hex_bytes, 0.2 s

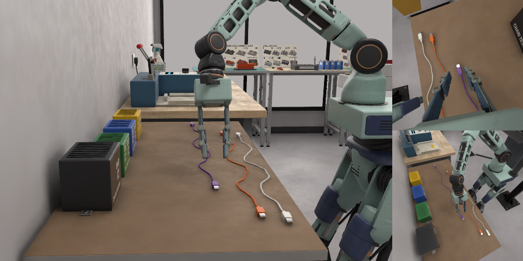R 49 288 1018, 4 91 -41, -100 2 -4, 40. Base. Camera 1244, 0 23 97, 100 0 0

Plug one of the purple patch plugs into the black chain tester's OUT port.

7DA8108A182581D76DB50800800800
